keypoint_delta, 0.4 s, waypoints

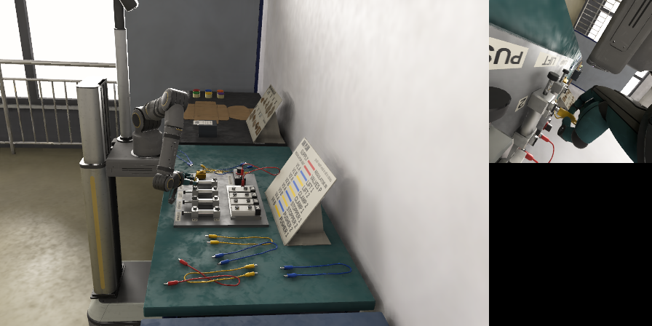R -159 753 1572, 85 33 41, -42 -4 91, 1, tips 16 28 90, 16 46 91, 6 38 53. Base. Camera 832, 2 39 92, 100 -6 0

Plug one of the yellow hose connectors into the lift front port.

R500511501498500503502500495t504520488i504483488m500500500 B500500500
